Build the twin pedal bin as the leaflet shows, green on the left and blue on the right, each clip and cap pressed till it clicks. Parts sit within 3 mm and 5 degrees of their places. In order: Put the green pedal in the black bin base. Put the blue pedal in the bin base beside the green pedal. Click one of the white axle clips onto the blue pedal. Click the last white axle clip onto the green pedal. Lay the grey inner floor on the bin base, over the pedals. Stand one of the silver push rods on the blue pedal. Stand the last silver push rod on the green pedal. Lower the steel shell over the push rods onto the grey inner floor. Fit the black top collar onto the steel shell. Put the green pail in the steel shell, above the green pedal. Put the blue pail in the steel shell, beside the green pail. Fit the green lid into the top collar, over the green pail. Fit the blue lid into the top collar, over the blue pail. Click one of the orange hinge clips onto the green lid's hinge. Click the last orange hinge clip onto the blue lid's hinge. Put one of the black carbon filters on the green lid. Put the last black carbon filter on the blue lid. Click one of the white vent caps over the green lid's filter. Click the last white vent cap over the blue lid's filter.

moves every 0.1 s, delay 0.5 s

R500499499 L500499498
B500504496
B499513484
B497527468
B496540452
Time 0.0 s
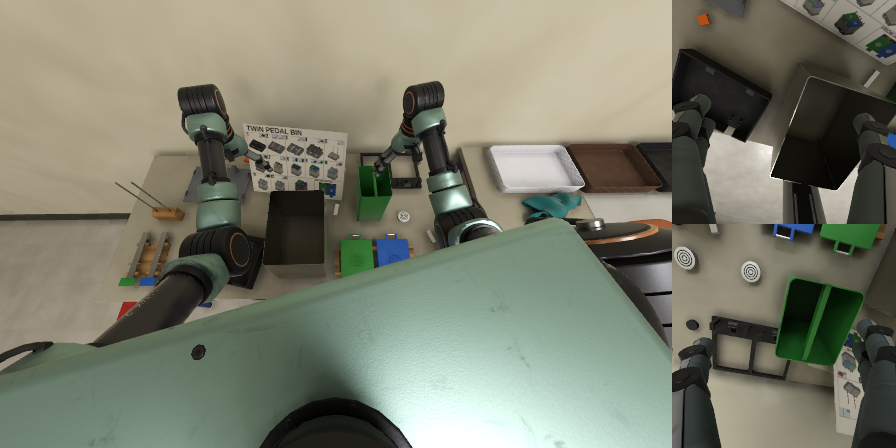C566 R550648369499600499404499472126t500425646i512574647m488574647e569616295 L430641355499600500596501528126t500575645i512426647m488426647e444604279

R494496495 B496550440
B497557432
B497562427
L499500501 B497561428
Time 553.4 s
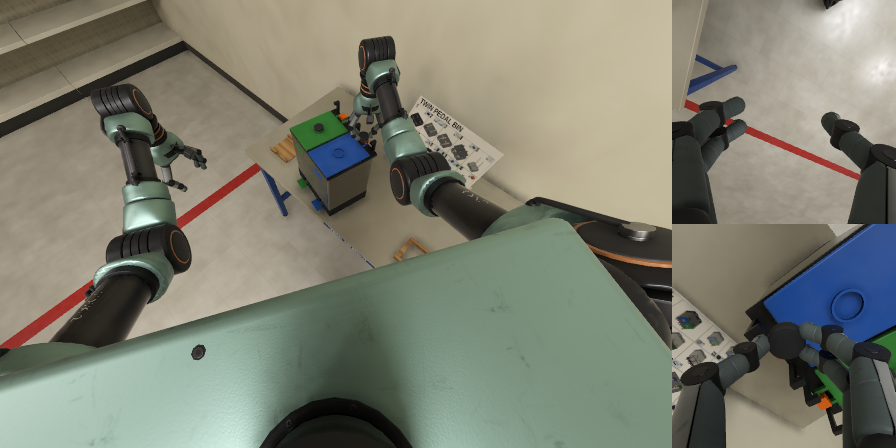C566 R524638393499600500400499498025t500479645i512522646m488521646e543596317 L392639351501600501469501405070t500544645i512457646m488457646e417600278

hold
hold
hold
hold
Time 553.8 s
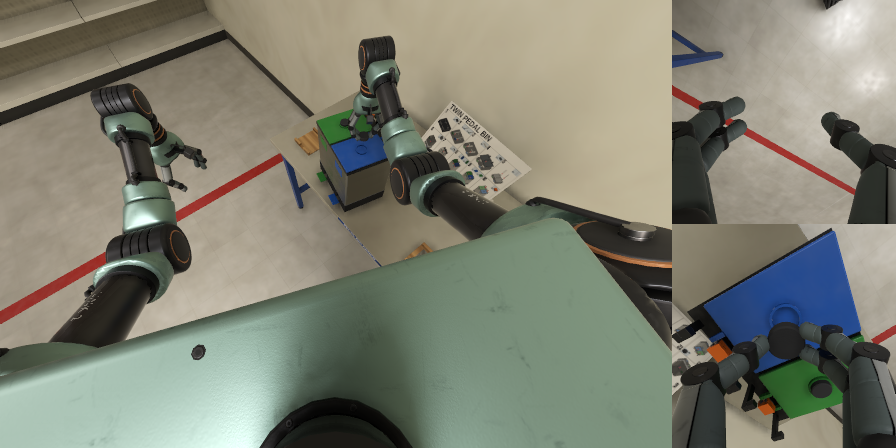C566 R524638394499600500400499498025t500479646i512521646m488521646e543596317 L392639351500600501469501405070t500544645i512457646m488457646e417600278

hold
hold
hold
hold
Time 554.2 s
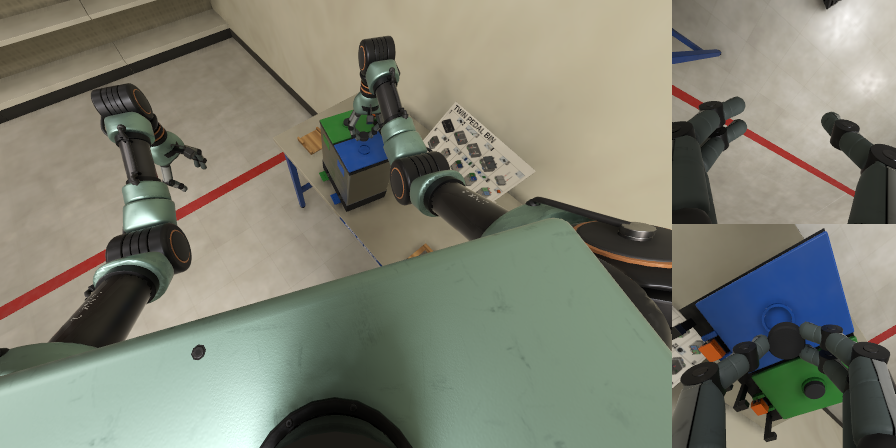C566 R523638393499600500400499498025t500479646i512522646m488521646e543596316 L392639351500600500469501405070t500544645i512457646m488457646e417600277

R502502499
R503505498
R504510498
R504513499
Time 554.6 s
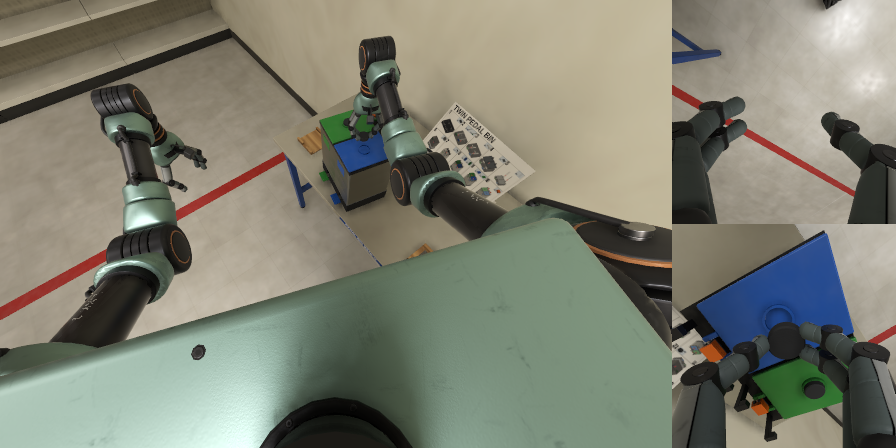C566 R524638393499600500400499498025t500479646i512522646m488521646e543596316 L392639351500600501469501405070t500544645i512457646m488457646e417600278

R504516499
R504517498
R503516498
R502512498
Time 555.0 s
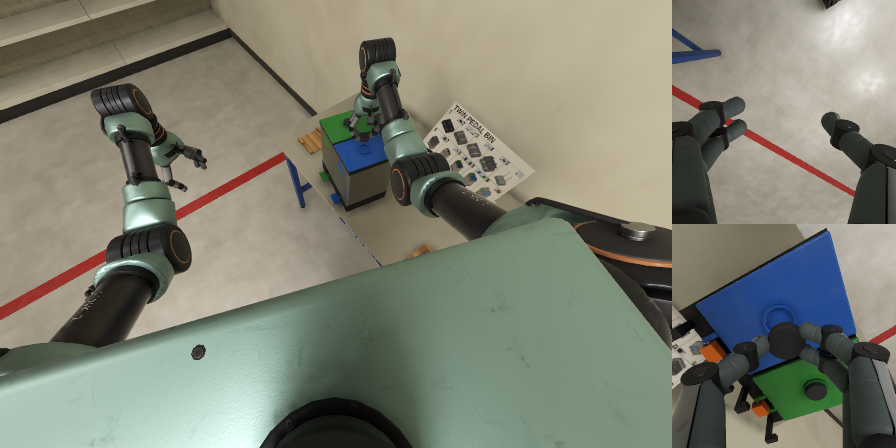C566 R524639393499600500400499498025t500479646i512522646m488521646e543597316 L392639351500600501469501405070t500544645i512457646m488457646e417600277

R501508499
R501505499
hold
hold
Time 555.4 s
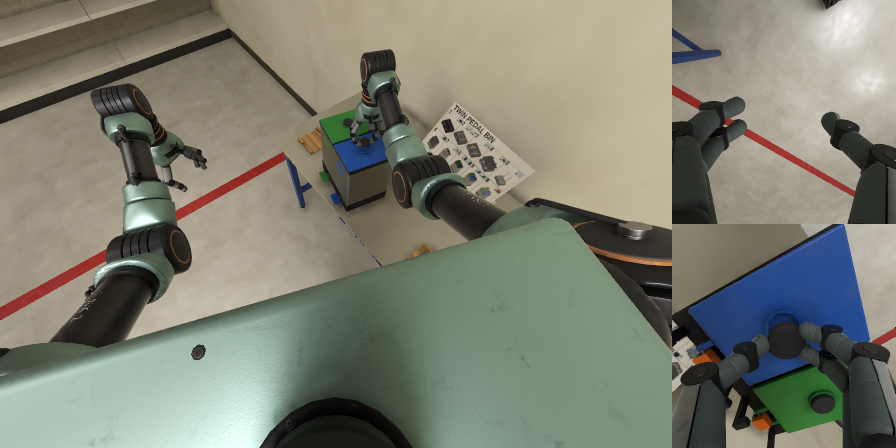C566 R526647393499600500400499498025t500479646i512522646m488521646e544598315 L392639351500600501469501405070t500544645i512457646m488457646e417600277

hold
hold
hold
hold
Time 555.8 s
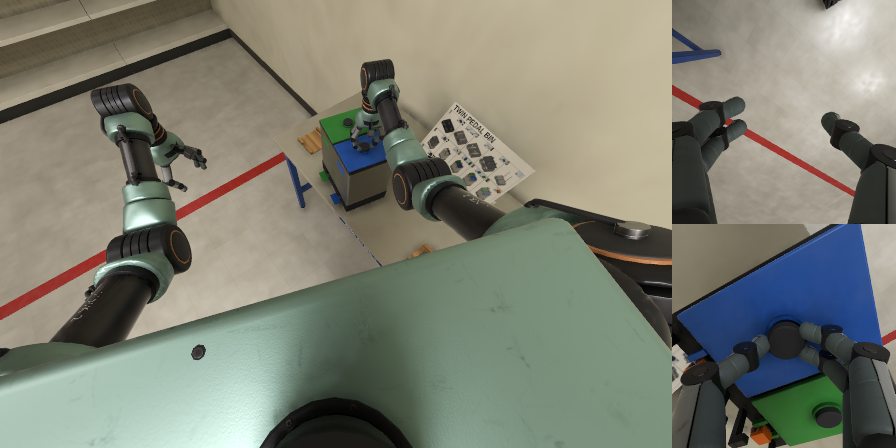C566 R526650393499600500400499498025t500479646i512522646m488521646e544599315 L392639351500600501469501405070t500544645i512457646m488457646e417600277

hold
hold
R500499498
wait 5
R500500499 L501500498
R500501499 L501501498
R500501498e499500502 L500502499e500501502
L500501499
R501500498
R501499499t500510497i500494498
hold
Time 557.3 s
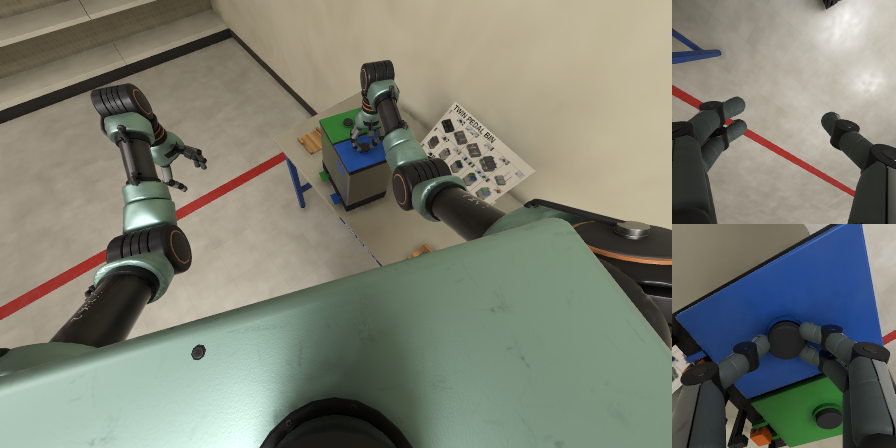C566 R526651393499600500400499498025t500479646i512522646m488521646e544599315 L392639351500600501469501405070t500544645i512457646m488457646e417600277

hold
hold
hold
hold
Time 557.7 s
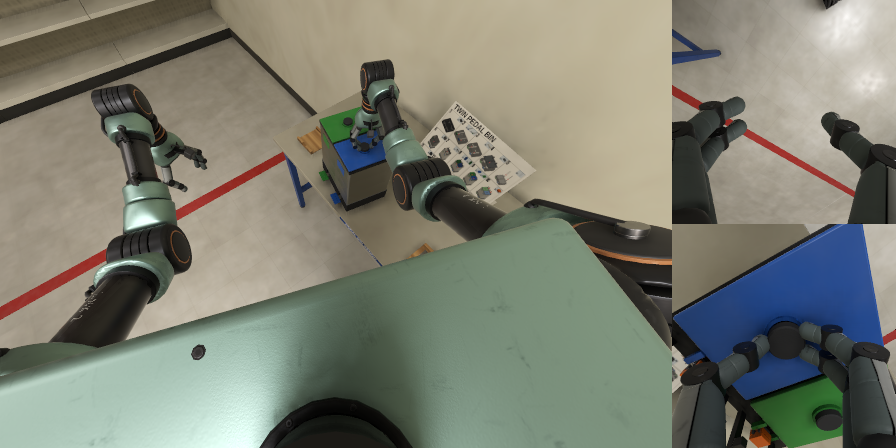C566 R526650393499600500400499498025t500479646i512521646m488521646e544599315 L392639351500600501469501405070t500544645i512457646m488457646e417600277

hold
R501499498
hold
hold
R501499498
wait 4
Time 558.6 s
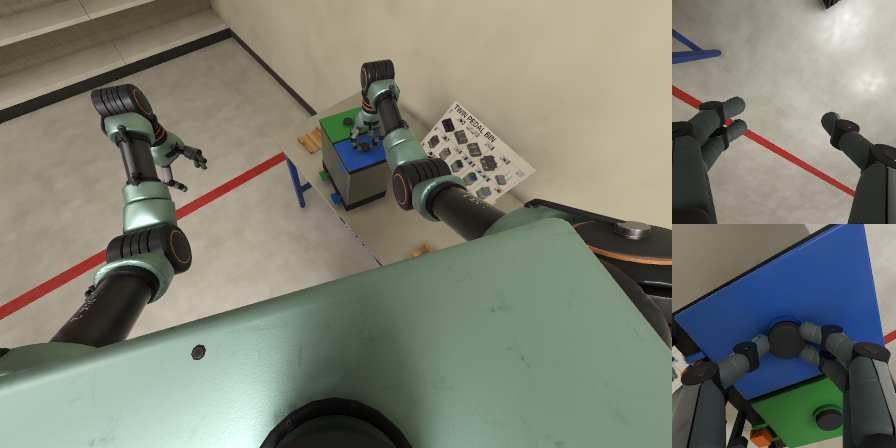C566 R526650393499600500400499498025t500479646i512522646m488521646e544599315 L392639351500600501469501405070t500544645i512457646m488457646e417600277

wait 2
R501500498 L501500499
R501501498t500509497m500494499 L501501499
R501502498
Rt500510496i500493498m500493498 L500500498
R501499499t500511496m500492498 L501499499
hold
L501498500
R500499498
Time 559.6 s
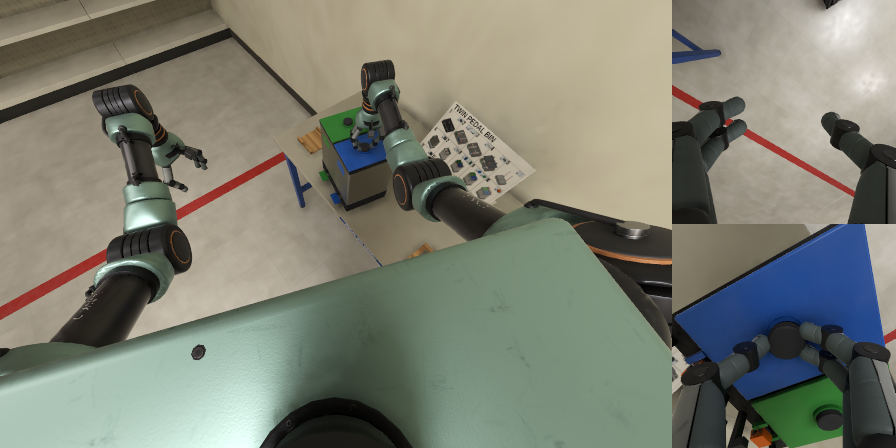C566 R526650393499600500400499498025t500479646i512522646m488521646e545599315 L392640351500600501469501405070t500544645i512457646m488457646e417600277

hold
Rt500509497i500494498m500494498
hold
hold
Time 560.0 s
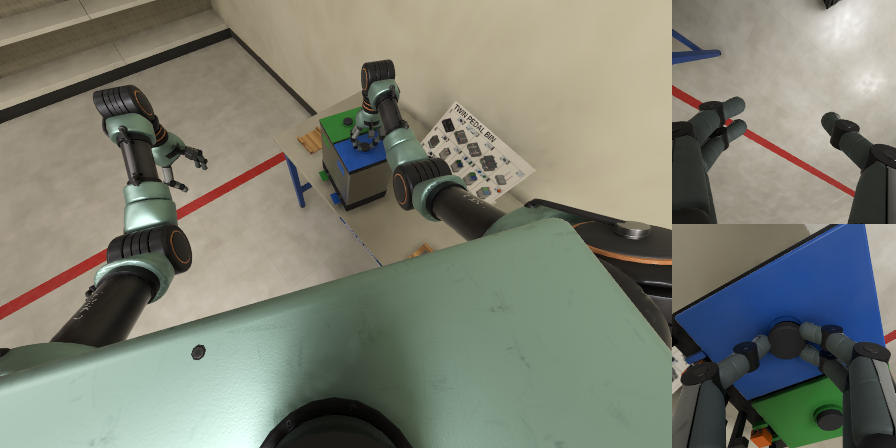C566 R526650393499600500400499498025t500479645i512522646m488522646e545599315 L392640351500600501469501405070t500544645i512457646m488457646e417600277

Rm500493499
hold
R500499497
hold
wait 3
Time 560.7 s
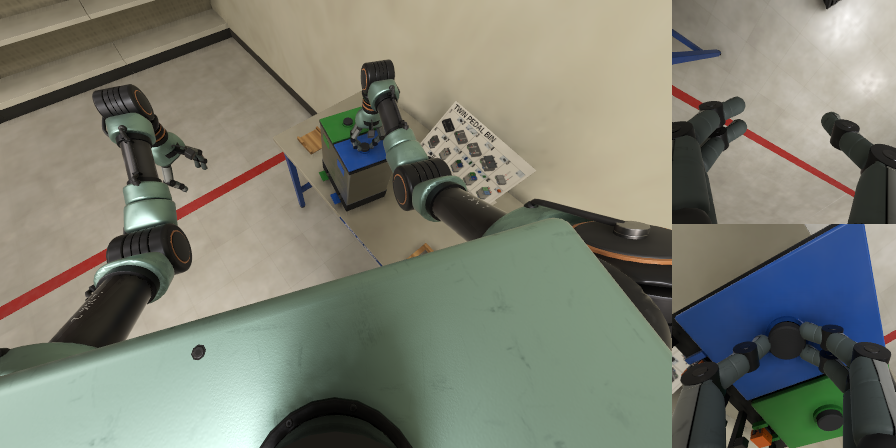C566 R526650393499600500400499498025t500479645i512522646m488522646e544599315 L392640351500600501469501405070t500544645i512457646m488457646e417600277

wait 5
R501500499
hold
Rt500510497i500492498m500492498
R500500499t500512496m500491497
Ri500491497m500490497
hold
hold
hold
